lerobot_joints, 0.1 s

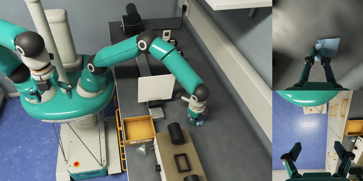R joints -49 27 78 -13 90 51, 368 51 269, 0 0 -100, 0 100 0, 96. L joints 44 30 76 -30 61 5, 378 632 22, -12 17 -98, -57 79 21, 16. Torso joints 535. Camera 872 263 823, -66 11 -74, 16 99 1
{"right_j1.pos": -48.9, "right_j2.pos": 26.9, "right_j3.pos": 78.3, "right_j4.pos": -13.0, "right_j5.pos": 90.1, "right_j6.pos": 50.6, "right_grip.pos": 100, "left_j1.pos": 44.3, "left_j2.pos": 30.4, "left_j3.pos": 75.8, "left_j4.pos": -30.2, "left_j5.pos": 60.8, "left_j6.pos": 4.6, "left_grip.pos": 17, "t1.pos": 535.2}

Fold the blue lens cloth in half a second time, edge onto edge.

{"right_j1.pos": -48.9, "right_j2.pos": 26.9, "right_j3.pos": 78.4, "right_j4.pos": -13.0, "right_j5.pos": 90.1, "right_j6.pos": 50.7, "right_grip.pos": 100, "left_j1.pos": 44.7, "left_j2.pos": 30.0, "left_j3.pos": 75.0, "left_j4.pos": -28.2, "left_j5.pos": 61.5, "left_j6.pos": 2.9, "left_grip.pos": 28, "t1.pos": 535.2}
